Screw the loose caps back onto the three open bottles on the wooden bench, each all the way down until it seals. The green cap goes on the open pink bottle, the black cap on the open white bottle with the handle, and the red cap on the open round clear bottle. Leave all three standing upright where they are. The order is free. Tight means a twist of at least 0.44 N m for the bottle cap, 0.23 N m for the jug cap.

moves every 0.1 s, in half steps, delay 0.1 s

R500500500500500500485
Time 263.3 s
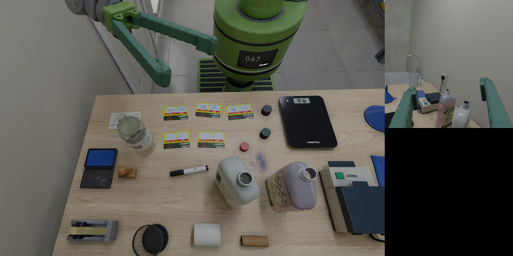C565 R493577319579507439443470423140e488501397

R507508503501500498500
R521522506504498495469
R538540513506494500500
R555556519506488511460
R564564523502478529466
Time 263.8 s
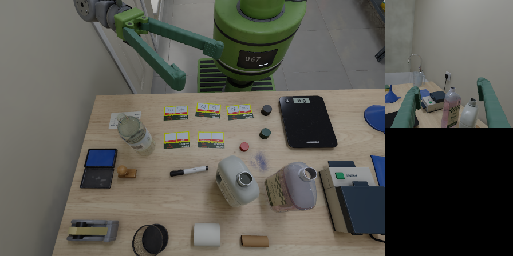C565 R500584321580509441445473421124e488501396

R566564524494468549460
R560558523488460560468
R553550523484452563461
R546546520481448561500
R545542517478444556500
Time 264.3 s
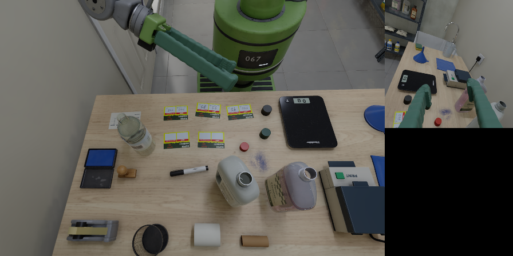C565 R517601328583548471502446416074e504492391

R542540519479440550500
R540540518478438545500
R539540515477436543500
R541536516478434539500
R538536517478430534500
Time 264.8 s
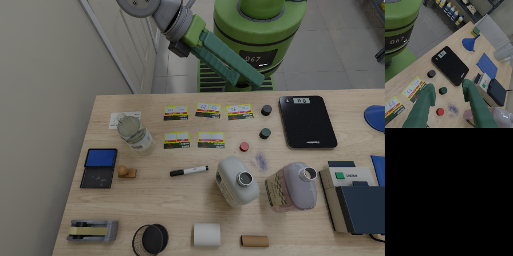C565 R528611332566575499563444446062e519486388

R535536516478428530500
R534534513478428528500
R534534513479428526500
R534534513480428524500
R532534512479426522500
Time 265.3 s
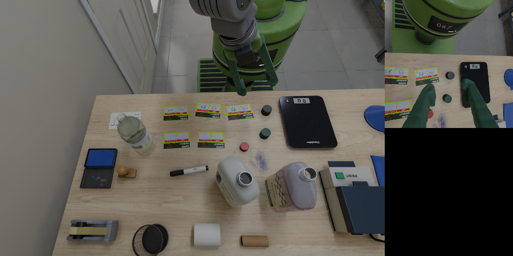C565 R538621336535592518592462513062e536481387

R532532512478426519500
R532534512476426517500
R532540510477426515500
R535544509478426513500
R542554512477428508500
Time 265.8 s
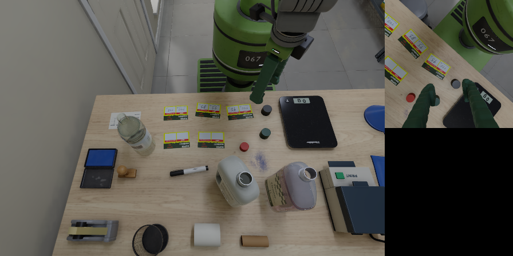C565 R547632340506599512562486578062e549478392

R547568516479432505500
R542578514485448501500
R535582509493470497500
R523572507497486497500
R511554504498494499500
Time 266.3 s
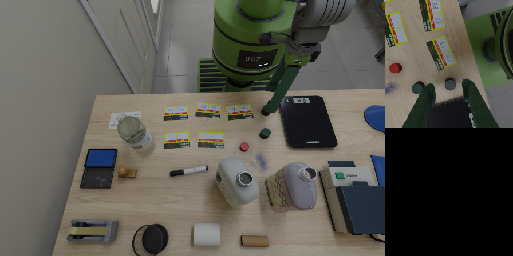C565 R558652343500600501518499598062e556480385

R503530503
hold
R500502500
hold
hold
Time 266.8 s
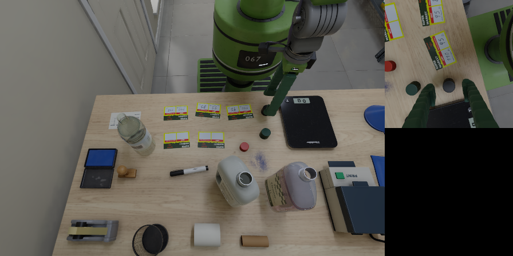C565 R558657343500600500517500599062e557484377

R502508501
R504522500500498500493
R504538500
R503550497500500500487
R503550499
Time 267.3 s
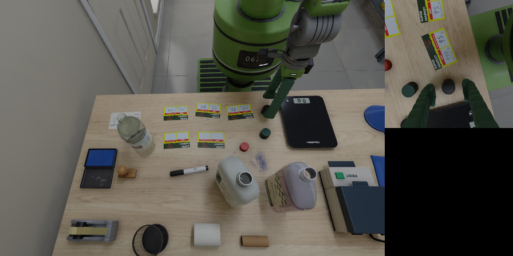C565 R559664343500600500516500599062e557487372

R502540501
R500524500
hold
hold
R499500502500498500460
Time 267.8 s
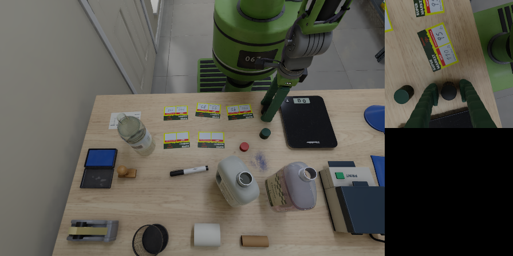C565 R559671343500600500516500599049e558494362

R499500502500498500460
R500500500500500500460
hold
R500500500500500500460
R500500500500500500462
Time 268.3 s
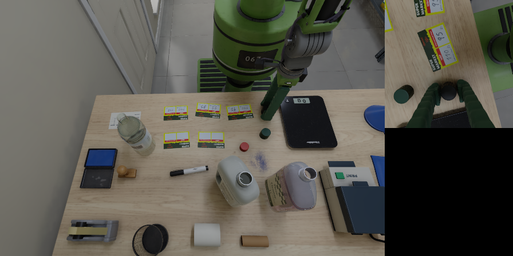C565 R559671343500600500516500599035e558494362

hold
hold
hold
hold
R500480500
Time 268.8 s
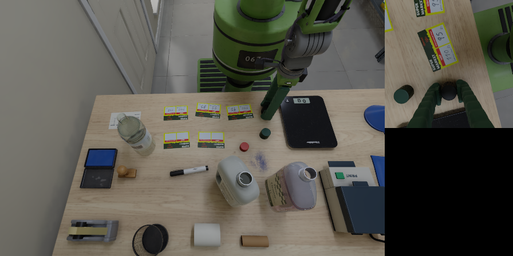C565 R559671343500600500516500599034e558494362

R497458497
R494432489500498500500
R487414478501494498500
R480400464503482499500
R473394453502470501500
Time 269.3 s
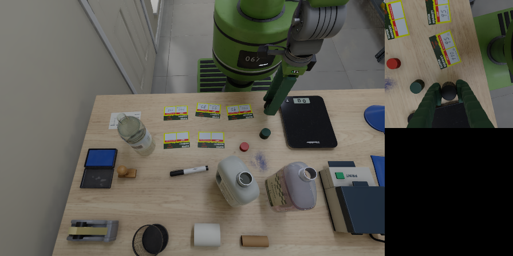C565 R557654340501600499512501599034e556484376

R467394442501462503500
R463400434501456503500
R460406426502452501500
R456410421502450501500
R453416417499450502500
